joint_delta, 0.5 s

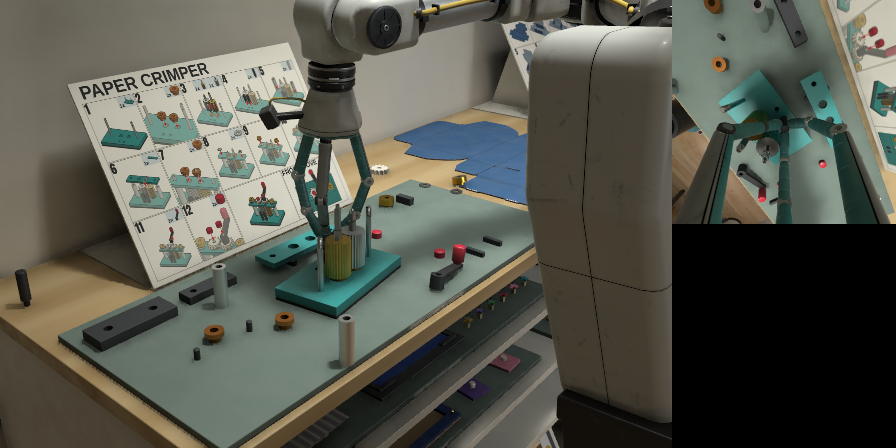R joints 101 48 -97 128 91 -84 135, 496 -136 72, 3 2 -100, 57 -82 0, 9, tips 0 -10 199, 10 6 199, -10 6 199. Torso joints 302. Base. Camera -145 506 485, 64 -66 -40, -72 -69 -1

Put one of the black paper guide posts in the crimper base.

R497485493497489493516491t500507497i489495496m511495496 B500500500
